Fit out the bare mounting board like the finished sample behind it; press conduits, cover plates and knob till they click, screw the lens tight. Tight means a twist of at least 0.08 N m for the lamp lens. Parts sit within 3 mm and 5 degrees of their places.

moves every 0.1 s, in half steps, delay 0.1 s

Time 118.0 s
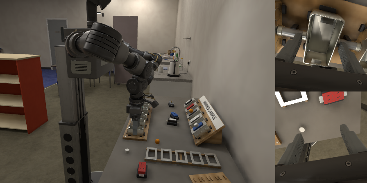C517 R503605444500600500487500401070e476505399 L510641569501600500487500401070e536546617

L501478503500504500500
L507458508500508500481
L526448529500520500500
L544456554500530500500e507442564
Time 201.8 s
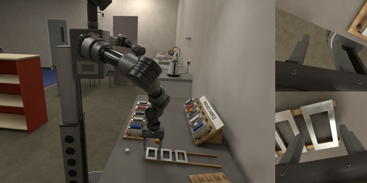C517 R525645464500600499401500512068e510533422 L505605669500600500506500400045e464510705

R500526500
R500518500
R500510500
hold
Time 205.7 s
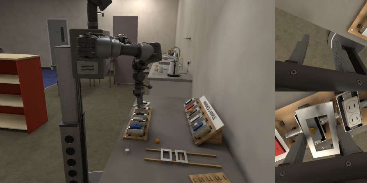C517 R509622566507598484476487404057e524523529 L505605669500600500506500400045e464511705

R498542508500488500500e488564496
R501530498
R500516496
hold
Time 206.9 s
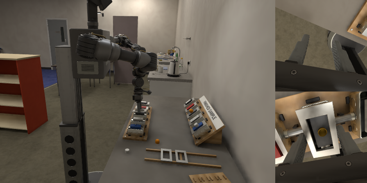C517 R509634570509598484486485402057e520537532 L505605669500600500506500400045e464510705

R507502490e506502488
R507504490509500505500
R503508495518500509500
R501512498523500512500
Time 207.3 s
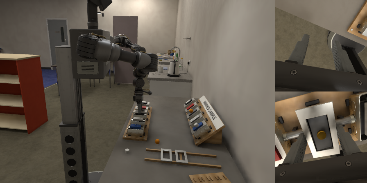C517 R510635569508599486486487402057e521538529 L505605669500600500506500400045e464511705

R498516504521500511500
R498516504514500507500
R496516503
hold
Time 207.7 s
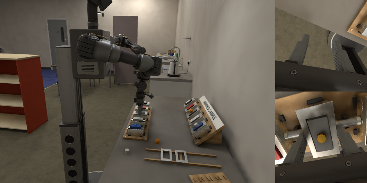C517 R510638569501600499487500401057e525541518 L505605669500600500506500400045e464511705

R499506502
hold
hold
R499506502500500500514
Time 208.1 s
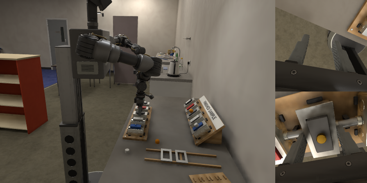C517 R510638569501600500487500401057e525541518 L505605669500600500506500400045e464511705

R499504502500500500513
hold
hold
hold
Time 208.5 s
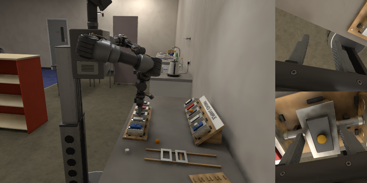C517 R510639569501600500487500401070e525542518 L505605669500600500506500400045e464511705

hold
hold
hold
hold
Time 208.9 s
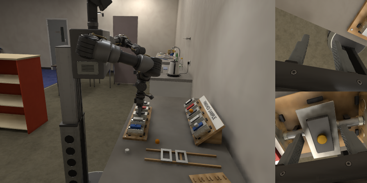C517 R510639569501600500487500401070e525542518 L505605669500600500506500400045e464511705

R498474499
R499446493500502500503
R507428474500516500500e524448474
R518432448500530500500e532434456
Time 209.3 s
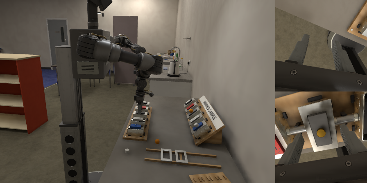C517 R510632568501600500486500401073e527539517 L505605669500600500506500400045e464511705

R527454422500540500495e534448430
R532480402499542502500e532474404
R534502394501542503500e523500395
R536510395500542500500
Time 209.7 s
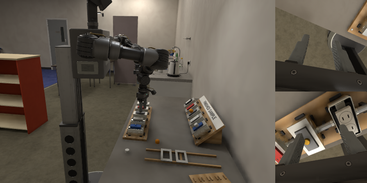C517 R515624552501600500459500409068e533529504 L505605669500600500506500400045e464510705

R534514394500542500500
R533516393499542502500
R534518394500540500500
R536518395500540500500
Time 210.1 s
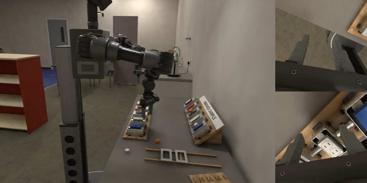C517 R522627531500600500434500425068e535531481 L505605669500600500506500400045e464511705

R536518395500542500500
R538518396500542500500
R535518397500542500500
R535516397500542500500
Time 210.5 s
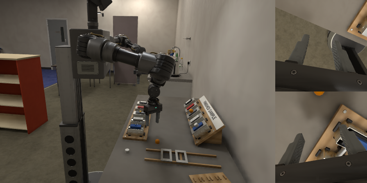C517 R529631510500600500415501447068e531532459 L505605669500600500506500400045e464511705

R535516397500540500500
R537516398500540500500
R535518397500542500500
R533518398500542500500
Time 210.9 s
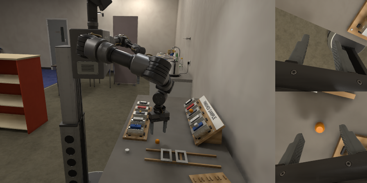C517 R536634488500600500404500473068e523533440 L505605669500600500506500400045e464511705

R532522399500540500500
R533522405498538499500e469498455
R528524420498532499500
R523526438500526500500
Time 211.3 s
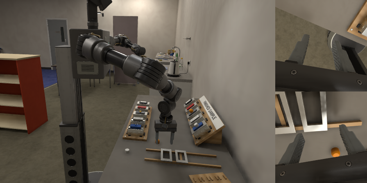C517 R542639468500600500400500501068e515534428 L505605669500600500506500400045e464511705

R513528462500518500500
R506522483500510500500
R502514496
hold
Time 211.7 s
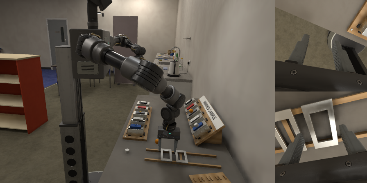C517 R545644461499600500401500512068e513536426 L505605669500600500506500400045e464511705

hold
hold
R498512499
R496524498
R496530498
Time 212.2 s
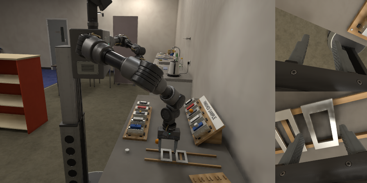C517 R545645461500600500401500512068e513537426 L505605669500600500506500400045e464511705

R499526497
R500520500501500498500
hold
R499504502
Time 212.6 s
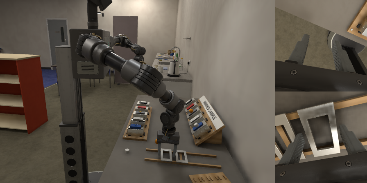C517 R544650461500600500401500512068e512540428 L505605669500600500506500400045e464511705

hold
R500500500500500500478
R500500500
hold
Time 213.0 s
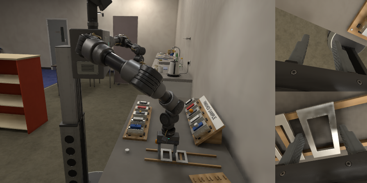C517 R544651461500600500401500512068e512541428 L505605669500600500506500400045e464511705

hold
hold
hold
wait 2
R499478502498496499500
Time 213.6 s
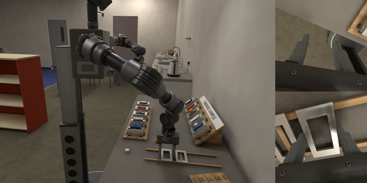C517 R544651461500600500401500512057e512541428 L505605669500600500506500400045e464511705

R496454507498490499500
R487438525498478499500
R476438546496468500500e517460506
R467448564496460500500e527468523
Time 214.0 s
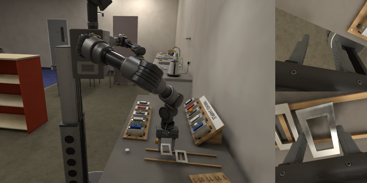C517 R543642465501600499400501502057e512536426 L505605669500600500506500400045e464511705

R464460574494458499500
R460470578496458500500
R460474578496460500500
R459480580495460502500
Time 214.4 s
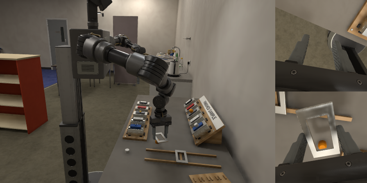C517 R535634480503600496404502473057e518532432 L505605669500600500506500400045e464511705

R459482580493460501500
R461482581493458501500e541496582
R461482579495458502500e538490587
R461482581495460502500e535490597
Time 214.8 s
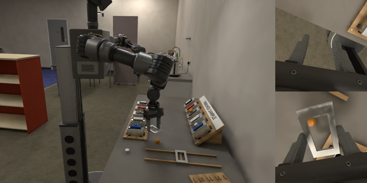C517 R528630496504600493416500446057e526532446 L505605669500600500506500400045e464511705

R459482580495460502500e535476610
R461480581495460502500e530474617
R461480579493458501500e523478617
R461482579492460503500e515472625
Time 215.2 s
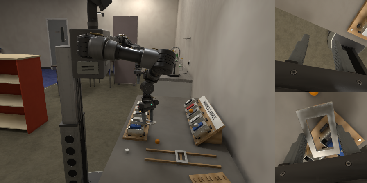C517 R520626512506599490434496425057e534527467 L505605669500600500506500400045e464510705

R459484580494460504500e505474626
R459484580494460504500e497478620
R458488577494460504500e488484615
R460498578494460504500e480494613
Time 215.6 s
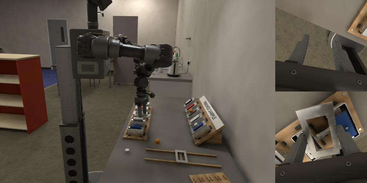C517 R512623528507599487458491410057e535523492 L505605669500600500506500400045e464511705

R462512573494464504500e475508602
R474528554495468502500
R484538532496474503500
R494536512499484502500
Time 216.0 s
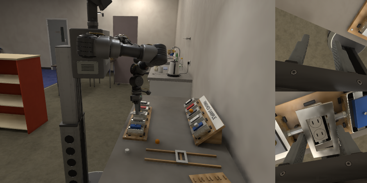C517 R506627542509598484482486403057e531524512 L505605669500600500506500400045e464510705

R499526502
R501514498500498500500
hold
hold
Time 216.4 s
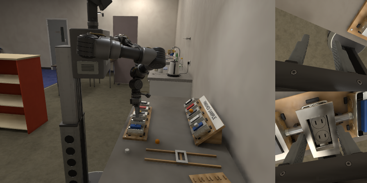C517 R505631542509598484487485402057e530529514 L505605669500600500506500400045e464510705

hold
R500500500
R501506498
R503516499
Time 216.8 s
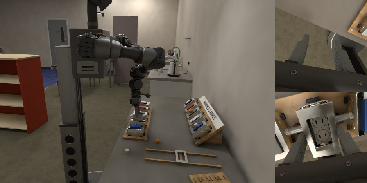C517 R505631543509598484487485402057e530529515 L505605669500600500506500400045e464510705

R502518501
R502514501
R504506497
R506502492
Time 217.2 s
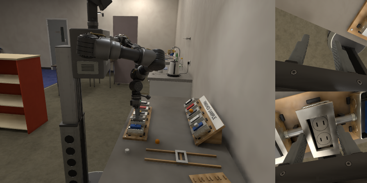C517 R506634543509598484487485402057e529531515 L505605669500600500506500400045e464510705

R507502490505502503500
R505508494514502507500
R502512496521500511500
R500516500523500512500
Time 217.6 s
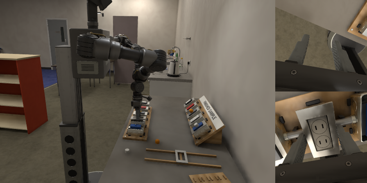C517 R507636542505599490487491401057e531531509 L505605669500600500506500400045e464510705

R496516503518500509500
R496516503
R496512503
hold
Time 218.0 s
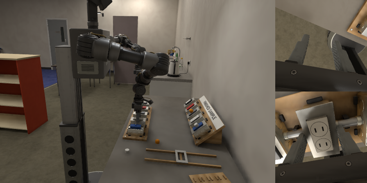C517 R507638542500600500487500401057e533535499 L505605669500600500506500400045e464510705

R497506501500500500500
hold
hold
R500506500500500500514
R500504500500500500513
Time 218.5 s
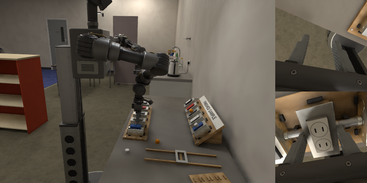C517 R507638542500600500487500401057e533535498 L505605669500600500506500400045e464510705

hold
hold
hold
hold
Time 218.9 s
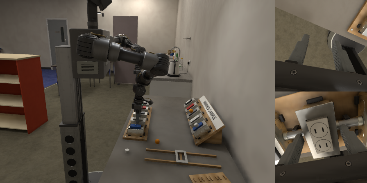C517 R507639542500600500487500401070e532535498 L505605669500600500506500400045e464510705

hold
hold
hold
R501476498500504500500
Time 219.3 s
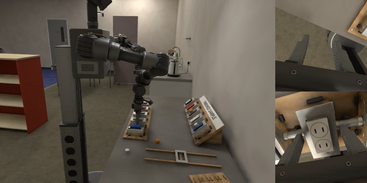C517 R507639542500600500487500401070e532535498 L505605669500600500506500400045e464510705

R503454495500510500503
R516444472500522500500
R533452449500532500495e515450445
R546470432500540500500e513460423
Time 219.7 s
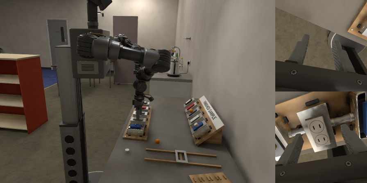C517 R509630539500600500477500403073e534530495 L505605669500600500506500400045e464510705

R555490425499542502500e506482411
R556504421499540502500e499496405
R557510419500540500500
R556512418500540500500
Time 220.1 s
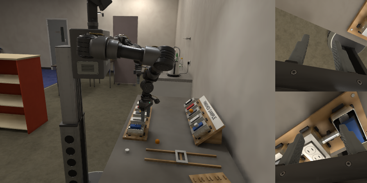C517 R519628523500600500450500413068e535525478 L505605669500600500506500400045e464511705

R556512418500542500500
R556512421500542500500
R556512423500540500500
R556514421500540500500e481496436
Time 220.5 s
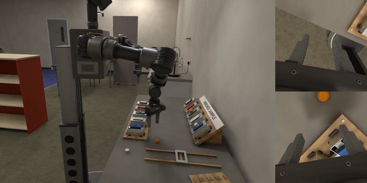C517 R530631507500600500427500431068e532525460 L505605669500600500506500400045e464511705

R556514421498540499500
R556512421498540499500
R556512423501540498500
R556512421501540498500
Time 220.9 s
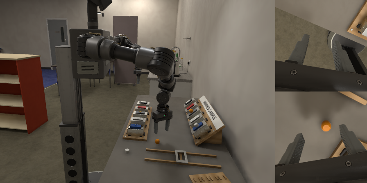C517 R542634491500600500411500454068e528525448 L505605669500600500506500400045e464510705

R556512421500540500500
R556512421500540500500
R554514422500540500500
R552518425498540499500e489510486
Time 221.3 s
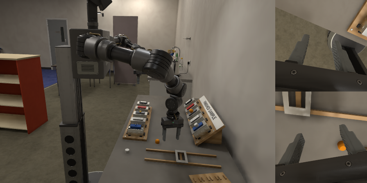C517 R553636475500600500402500481068e524526439 L505605669500600500506500400045e464510705

R549520431498538499500e494514495
R542522441501532498500e496516498
R532524456501526498500e498520504
R518526473500516500500e500522509
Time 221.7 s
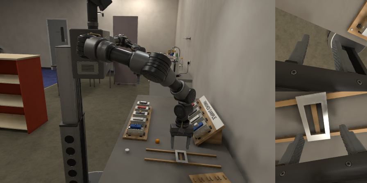C517 R562640461500600500400500506068e522529437 L505605669500600500506500400045e464511705

R507522490498508499500
R501512498498504499500
hold
hold
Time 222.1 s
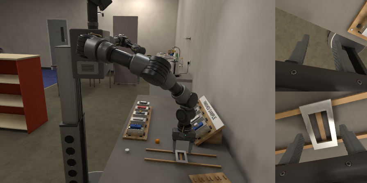C517 R563644459500600500401500512068e522533439 L505605669500600500506500400045e464511705

hold
R501514498
R500526500
R499530502
R500526500
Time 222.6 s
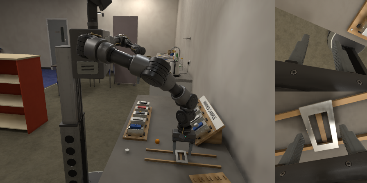C517 R563647459500600500401500513068e522535440 L505605669500600500506500400045e464511705

R500518500
R498510499
R500504500
hold
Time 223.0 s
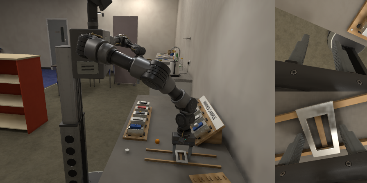C517 R563650459500600500401500512068e522538441 L505605669500600500506500400045e464510705

R500500500
R500498500500500500478
hold
R500500500
